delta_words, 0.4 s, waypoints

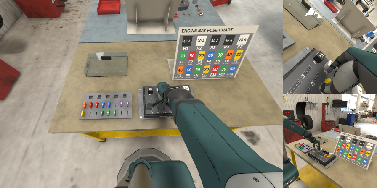R 93 509 251, 0 100 0, -3 0 100, 20, tips 15 22 125, 15 71 125, 6 43 73. Base. Head 88 62. Camera 613, 0 88 47, 100 0 0

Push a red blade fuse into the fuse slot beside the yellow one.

R tipaway 0 close 1t500500500i500500500m500501502 B413500499
